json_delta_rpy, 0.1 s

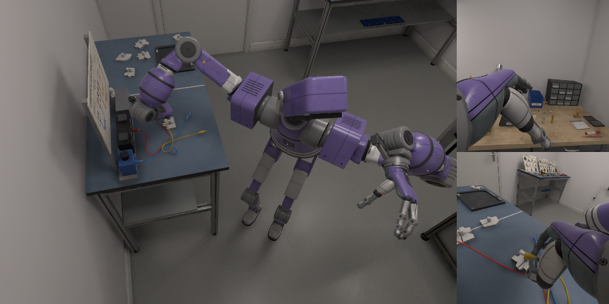R 220 -560 113, -14 -35 -93, -94 35 1, 0, tips 17 36 106, 19 56 108, 7 45 63, -10 42 56. L 416 342 454, 77 -17 -62, -50 -76 -41, 96, tips 15 12 123, 21 -106 124, 4 -106 125, -13 -107 122. Base. Camera 899 146 1172, -52 -27 -81, -51 86 4

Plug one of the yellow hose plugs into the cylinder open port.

{"right": {"position": {"x": -6.0, "y": -14.7, "z": -2.0}, "rotation": {"roll": 0.1, "pitch": -0.1, "yaw": 6.6}}}
